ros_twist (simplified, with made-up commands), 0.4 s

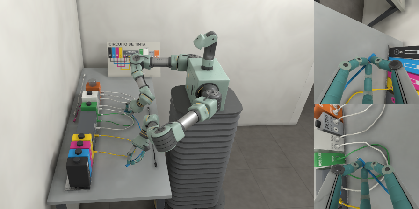R 463 -140 93, 47 -43 -77, -57 51 -64, 9, tips 0 -21 147, 9 -1 144, -8 -1 144. L 457 309 93, 47 44 -77, 56 52 64, 8, tips 0 20 147, 8 0 144, -8 1 143. Base. Camera 470 1367 1181, -11 -82 -56, -99 10 4

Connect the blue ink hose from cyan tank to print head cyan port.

right_twist: {linear: {x: 0.129, y: 0.124, z: -0.010}, angular: {x: 0.01, y: 0.00, z: 0.67}}
right_gripper: {position: 0.006}
right_thumb: {thumb_x: 0.000, thumb_y: 0.000, thumb_z: 0.000}
right_index: {index_x: 0.000, index_y: 0.000, index_z: 0.000}
right_middle: {middle_x: 0.000, middle_y: 0.000, middle_z: 0.000}
left_twist: {linear: {x: 0.133, y: 0.005, z: -0.008}, angular: {x: 0.01, y: 0.02, z: -0.69}}
left_gripper: {position: 0.007}
left_thumb: {thumb_x: 0.000, thumb_y: 0.000, thumb_z: 0.000}
left_index: {index_x: 0.000, index_y: 0.000, index_z: 0.000}
left_middle: {middle_x: 0.000, middle_y: 0.000, middle_z: 0.000}
cmd_vel: {linear: {x: 0.000, y: 0.000}, angular: {z: 0.000}}
